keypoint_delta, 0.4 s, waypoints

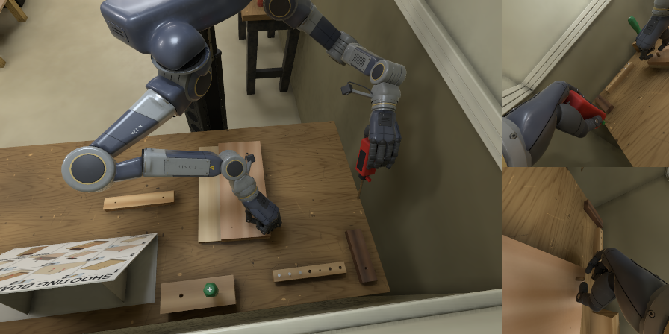R 47 767 197, -14 91 -40, 95 0 -32, 10, tips 17 29 107, 18 65 108, 7 44 74, -10 40 66, -21 39 59. L 350 633 355, 3 89 -46, 22 44 87, 31, tips 32 -24 123, 17 -72 125, 4 -67 124, -12 -62 121, -27 -85 110. Base. Camera 819, 2 89 46, 100 -2 0

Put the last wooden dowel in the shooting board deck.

R498488474512516549521516546i500500500m500500500r500500500l500500500 L500499500497494487504508514t491460483i503528491m501513494r500500500l500500500 B500500500
